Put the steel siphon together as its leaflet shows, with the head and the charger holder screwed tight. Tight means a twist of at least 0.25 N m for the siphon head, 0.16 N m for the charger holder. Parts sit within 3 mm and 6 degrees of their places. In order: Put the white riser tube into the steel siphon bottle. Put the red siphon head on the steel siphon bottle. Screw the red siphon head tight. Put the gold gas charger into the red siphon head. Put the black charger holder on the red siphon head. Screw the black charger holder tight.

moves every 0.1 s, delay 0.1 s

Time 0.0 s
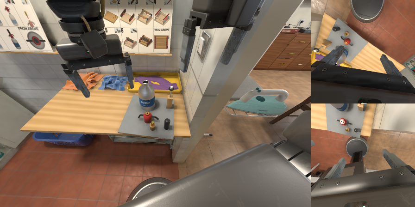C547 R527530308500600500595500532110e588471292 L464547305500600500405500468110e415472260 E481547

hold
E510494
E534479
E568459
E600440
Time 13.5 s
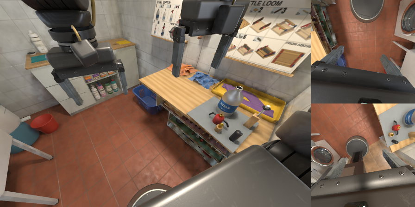C545 R522531309500600500593500537110e585470293 L460548302500600500407500463110e413473255 E478545

B560500501
B565500501
R500500500 B569500501
B571500501
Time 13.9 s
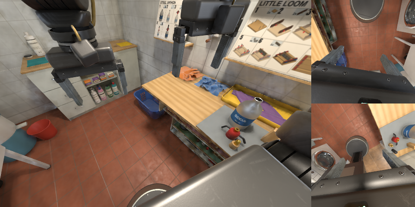C545 R522531309500600500593500537110e585470292 L460548302500600500407500463110e413473255 E478545

B574500501
L500500501 B575501501
B576501501
B575500499
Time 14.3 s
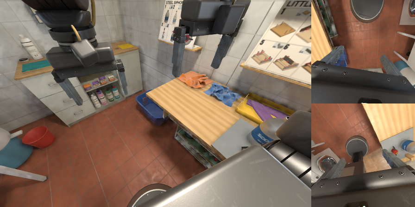C545 R522531309500600500593500537110e586470289 L460548302500600500407500463110e415473252 E478545

B574500498
B572500500
B570501500
B567500499
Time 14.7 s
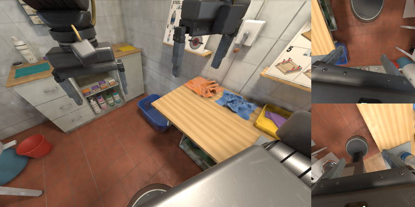C545 R522531309500600500593500537110e585470292 L460548302500600500407500463110e414473255 E478545

B563500498
B558500499
B552500500
B547500499
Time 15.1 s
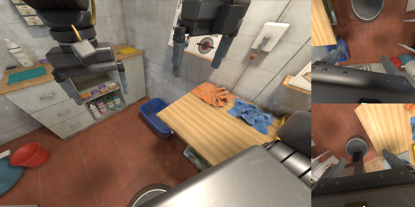C545 R522531309500600500593500537110e586470289 L460548302500600500407500463110e415473252 E478545

B540500499
B534500500
B526500500
B519500500
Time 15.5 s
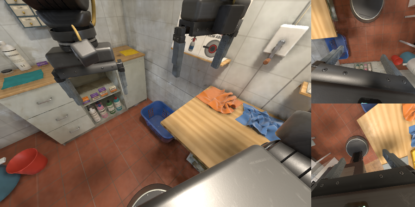C545 R522531309500600500593500537110e585470292 L460548302500600500407500463110e414473254 E478545

B511500499
hold
B500500495
B500500488
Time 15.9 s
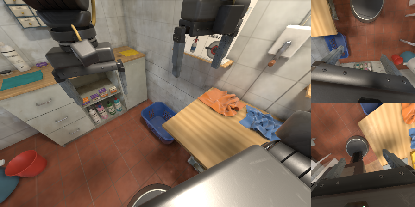C545 R522531309500600500593500537110e585470292 L460548302500600500407500463110e414473255 E478545

B500500480
B500500472
B500500466
L501500500 B500500459
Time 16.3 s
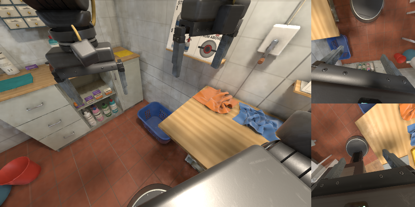C545 R522531309500600500593500537110e585470292 L460548302500600500407500463110e414473255 E478545

R501500499 B500500453
B500500447
R501500500 L501500500 B500500442
B499500436
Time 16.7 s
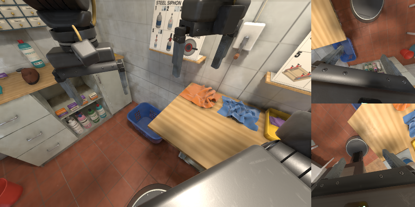C545 R522531309500600500593500537110e584470294 L460548302500600500407500463110e413473253 E478545

B499500431
B500500426
B500500424
R501500500 B500500420
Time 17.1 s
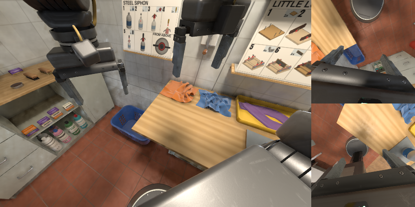C545 R522531309500600500593500537110e583470295 L460548302500600500407500463110e413473253 E478545

B500500417
B500500415
B500500413
B500500411
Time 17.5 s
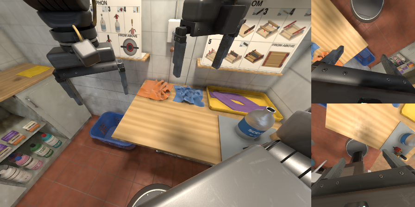C545 R523531309500600500593500537110e586470292 L460548302500600500407500463110e414473255 E478545

B500500411
B500500412
B500500412
B500500414
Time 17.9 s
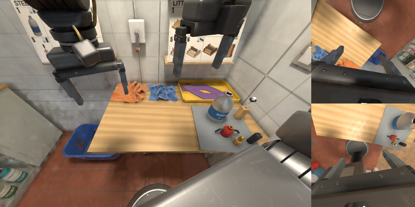C545 R523531309500600500593500537110e586470292 L460548302500600500407500463110e414473255 E478545

B500500417
B500500420
B499500424
B499500427
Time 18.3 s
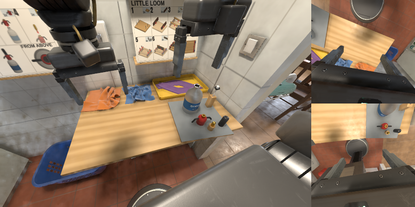C545 R523531309500600500593500537110e585470292 L460548302500600500407500463110e414473255 E478545

B500500430
B500500436
R499500500 B500500442
B500500446
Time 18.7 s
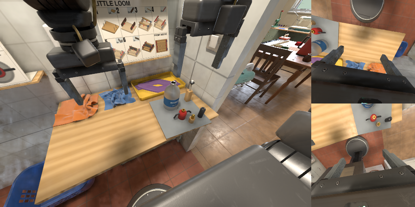C545 R523531309500600500593500537110e584470294 L460548302500600500407500463110e413473253 E478545

B500500452
R499500500 B500500459
B500500466
B500500474
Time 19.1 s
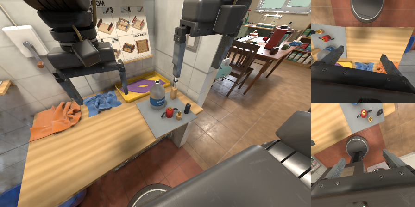C545 R522531309500600500593500537110e585470292 L460548302500600500407500463110e414473255 E478545

B500500481
B500500488
R499499500 L498500499
hold
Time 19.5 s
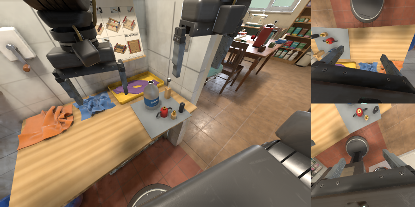C545 R522531309500600500593500537110e585470293 L460548302500600500407500463110e414473255 E478545

hold
hold
hold
hold
R500498500 L500498500
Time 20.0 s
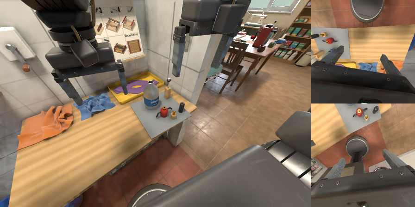C545 R522531309500600500593500537110e585470292 L460548302500600500407500463110e413473255 E478545

R500494500e500494500 L500494500e500494500
R500486500e500486500 L500487500e500486500
R500479499e500479500 L500479499e500479500
R500473499e499475498 L500473499e501475498
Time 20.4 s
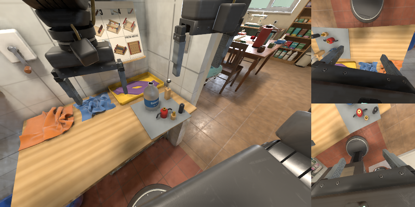C545 R522530309500600500593500537110e585470292 L460548302500600500407500463110e414472255 E478545

R500471499e498474497 L500471499e502474498
R500471500e498474497 L500471500e502474498
R500475500e499476499 L500475500e501476499
R500478500e500478501 L500478501e500478501
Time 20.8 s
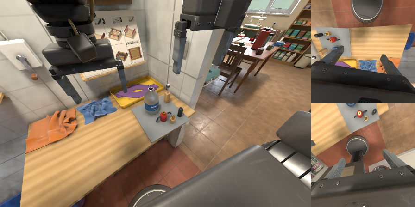C545 R522529309500600500593500537110e584469291 L460546302500600500407500463110e414472254 E478545

R500479500e500478501 L500479500e499478501
R500478500e500477501 L500478500e499478501
R500477500e500476500 L500476500e500476500
R500476500e500476500 L500476500e500476500
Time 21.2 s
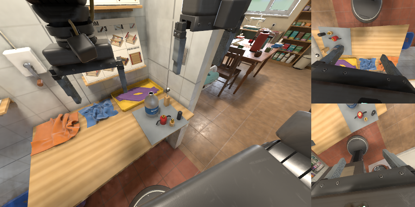C545 R522529309500600500593500537110e584469291 L460546302500600500407500463110e414472254 E478545

R500476500e500476500 L500476500e500476500
R500477500e500477500 L500477500e499477500
R500479500e501478502 L500479500e499477501
R500484500e503480505 L499484500e497480503
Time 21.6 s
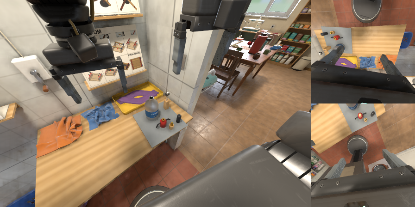C545 R522529309500600500593500537110e584469291 L460546302500600500407500463110e414472254 E478545

R500491499e502488504 L499491500e497487503
hold
hold
hold
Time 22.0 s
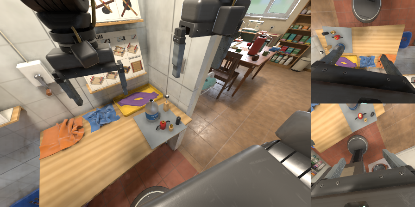C545 R522531309500600500593500537110e585470292 L459548302500600500407500463110e413473255 E478545

R500499500 L500499499
hold
R500500501500498500494 L501502501500498500500
R499502504500490500500 L503510508500491500500
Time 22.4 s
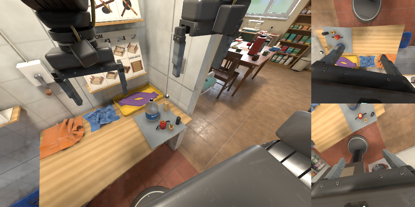C545 R522531309500600500593500538107e585470292 L460548302500600500407500462110e413473255 E478545

R499505507500483500491 L505518514499485499500
R498508510500479500500 L505524519498481498500
R498509511500478500495 L504526520497481498500
R498509511500478500500 L505529520496481497500
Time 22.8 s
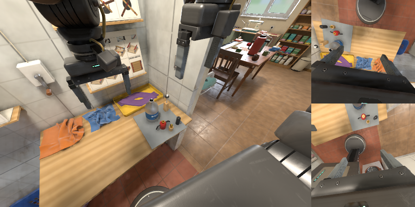C545 R522534312500600500581500559093e584471295 L461556308502600498418500443110e414479264 E478545

R498509511501477500494 L505531519495481496500
R498510511501478500500e498502505 L506532520495481495500
R498510512500478500494e497502505 L507533521495481494500
R498511513500478500500e497502506 L508534521495482493500
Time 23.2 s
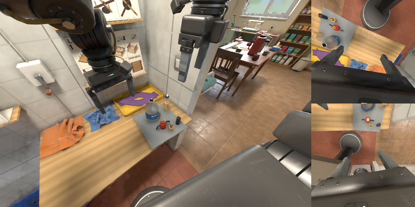C545 R521537317500600500560500580081e584472297 L464568316509599492435500424110e413489275 E478545

R497512514500478500494 L507536521495482492500
R497513514500478500500 L506536521495482491500
R497513515500478500495 L505536521495482490500
R497513515500478500500 L506535519495483489500
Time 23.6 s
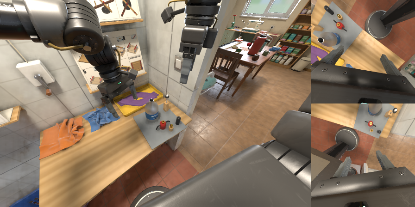C545 R520542322500600500533500594070e582474301 L466582324523597488455500411110e408504284 E478545

R497514516501479500494 L507535517495483488500
R497514516501479500500 L507535517496483487500
R497514516500478500494e495504509 L507535518497483487500
R497514516500478500500e494504509 L506535518498483486500
